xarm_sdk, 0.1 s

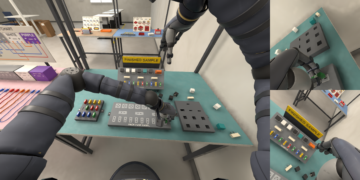R 494 -123 399, 0 0 -100, 100 0 0, 96, tips 15 -12 123, 21 106 124, 4 106 125, -13 107 122, -28 104 102. L 383 -182 60, 2 -6 -100, -10 99 -6, 2, tips 15 -38 124, 23 -55 125, 6 -54 125, -10 -43 56, -22 -42 51. Base. Head 0 45. Camera 132 0 555, 71 0 -71, 0 -100 0
right.set_servo_cartesian([494.2, -123.4, 399.2, -180.0, 0.0, 90.0])
right.set_gripper_position(850)
right.move_thumb(14.9, -12.0, 123.1)
right.move_index(21.1, 105.7, 124.2)
right.move_middle(3.9, 106.2, 125.3)
right.move_ring(-12.5, 106.7, 121.6)
right.move_little(-28.2, 104.4, 102.2)
left.set_servo_cartesian([383.4, -182.3, 60.1, -176.3, 1.0, -174.4])
left.set_gripper_position(14)
left.move_thumb(14.9, -38.2, 124.3)
left.move_index(23.3, -55.0, 124.7)
left.move_middle(5.8, -54.5, 124.5)
left.move_ring(-9.9, -42.8, 55.6)
left.move_little(-22.0, -41.5, 50.5)
base.move(0.0, 0.0, 0.0)
head.move(0.1, 45.0)

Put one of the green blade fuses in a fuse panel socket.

right.set_servo_cartesian([494.0, -123.2, 399.3, -180.0, 0.0, 90.0])
right.move_thumb(14.9, -11.9, 123.1)
left.set_servo_cartesian([383.5, -182.4, 56.9, -176.3, 1.0, -174.4])
left.set_gripper_position(2)
left.move_thumb(16.8, -50.3, 120.2)
left.move_index(21.8, -47.8, 122.7)
left.move_middle(5.8, -48.5, 120.8)
left.move_ring(-10.1, -42.7, 55.7)
left.move_little(-21.5, -41.5, 50.9)
